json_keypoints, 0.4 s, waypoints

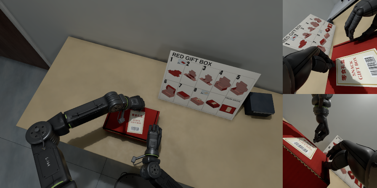R 434 38 94, 67 5 -74, 74 5 67, 14, tips 13 27 104, 18 53 105, 3 53 105, -10 54 102, -23 55 92. L 520 118 100, 4 -7 -100, -49 86 -9, 0, tips 11 -43 101, 18 -38 104, 3 -42 105, -11 -42 102, -24 -44 92. Base. Camera 219 43 1027, 38 8 -92, 21 -98 0
{"right": {"points": [352.9, 31.3, 182.9, 421.0, 36.8, 82.8, 446.0, 38.5, 105.6], "thumb": [13.2, 26.6, 104.4], "index": [17.7, 53.2, 105.3], "middle": [3.2, 52.8, 105.5], "ring": [-10.2, 53.8, 102.1], "little": [-22.8, 55.2, 91.9]}, "left": {"points": [514.9, 126.5, 219.1, 515.3, 126.2, 98.7, 525.2, 108.9, 100.5], "thumb": [11.0, -43.1, 101.3], "index": [17.8, -38.2, 104.1], "middle": [2.7, -41.6, 104.7], "ring": [-10.9, -42.2, 101.9], "little": [-23.7, -43.5, 91.7]}, "base": [0.0, 0.0, 0.000]}

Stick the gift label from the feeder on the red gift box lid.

{"right": {"points": [352.6, 31.5, 180.5, 410.5, 35.8, 71.3, 454.9, 39.2, 111.4], "thumb": [10.2, 0.4, 104.6], "index": [17.7, 52.6, 105.3], "middle": [3.2, 52.9, 105.5], "ring": [-10.2, 53.1, 102.2], "little": [-23.6, 54.7, 92.1]}, "left": {"points": [501.1, 131.8, 223.1, 504.0, 127.1, 102.8, 513.7, 109.5, 105.5], "thumb": [14.1, -47.1, 96.8], "index": [17.3, -39.7, 102.6], "middle": [3.2, -43.6, 103.2], "ring": [-10.4, -47.7, 102.4], "little": [-23.7, -51.0, 92.7]}, "base": [-0.1, 0.0, 0.000]}
